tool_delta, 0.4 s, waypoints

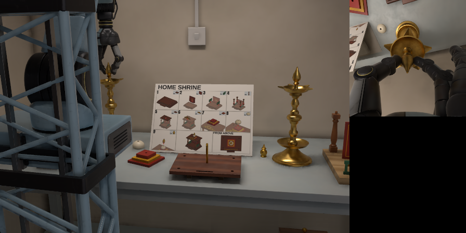R -293 190 1614, 0 100 0, -88 0 47, 23, tips 0 -25 175, 30 95 176, 0 21 178, -30 102 174. Camera 521, -1 25 97, 100 2 0

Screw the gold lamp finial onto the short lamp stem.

R499498502500500586486t500513495i500501500m500477491r500507495
